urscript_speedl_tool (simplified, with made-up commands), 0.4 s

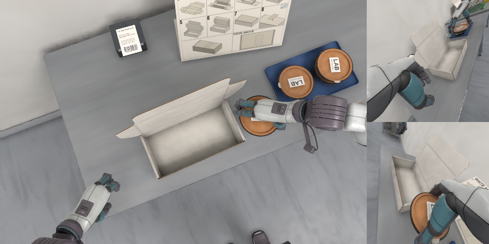R 259 929 181, -2 100 3, -93 -3 36, 119, tips 22 -17 149, 30 136 150, 5 135 151. L -224 886 -74, 10 99 4, -27 7 -96, 37, tips 21 -29 153, 30 -87 155, 6 -87 154. Base. Camera 1079, 0 98 18, 100 0 0

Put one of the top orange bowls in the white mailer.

right: speedl(in_tool([0.170, 0.197, 0.006, -0.01, 0.01, -0.11]), a=5)
right: rq_move(4)
right: set_thumb([-0.001, -0.003, -0.002])
right: set_index([0.000, -0.004, 0.001])
right: set_middle([0.004, -0.001, 0.002])
left: speedl(in_tool([0.000, 0.000, 0.000, 0.00, 0.00, 0.00]), a=5)
left: rq_move(175)
left: set_thumb([0.000, 0.000, 0.000])
left: set_index([0.000, 0.000, 0.000])
left: set_middle([0.000, 0.000, 0.000])
set_base([0.000, 0.000, 0.000])
